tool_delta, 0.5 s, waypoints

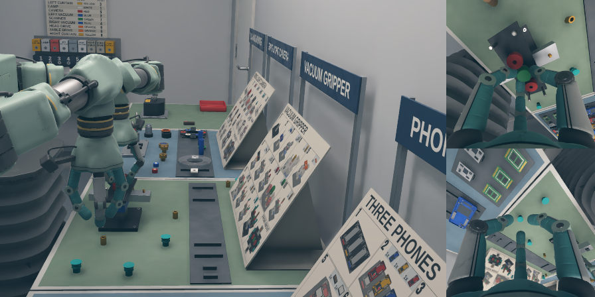R -209 374 819, 0 100 1, -29 -1 96, 29, tips 0 -23 146, 20 11 146, -19 12 147. L -235 413 1108, 0 100 0, 100 0 4, 20, tips 0 25 147, 13 -7 147, -12 -7 147. Base. Camera 523, 1 28 96, 100 -4 0

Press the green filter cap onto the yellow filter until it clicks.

R500500500500500500501t500501500i500500500m501500500 L500499508501501500485t500492497i493505496m507506496 B500500500
